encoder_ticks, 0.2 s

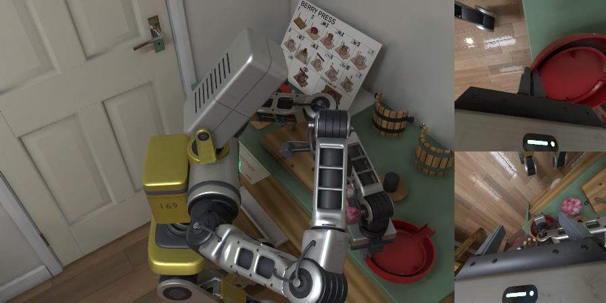R joints 120 43 -71 111 -51 115 -99, 301 -160 371, 0 0 -100, 0 100 0, 110. L joints 97 -14 -110 63 -73 74 -7, 429 -129 68, -1 0 -100, 99 17 -1, 3. Torso joints 329. Base. Camera 166 -804 1198, -7 69 -72, 100 1 -9
3418,2533,1236,3310,1462,3360,923,110,3151,1891,798,2766,1216,2894,1966,3,329,0,0,2048

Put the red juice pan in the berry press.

3418,2533,1236,3311,1462,3360,924,110,3156,1891,798,2769,1214,2894,1969,0,329,0,0,2048
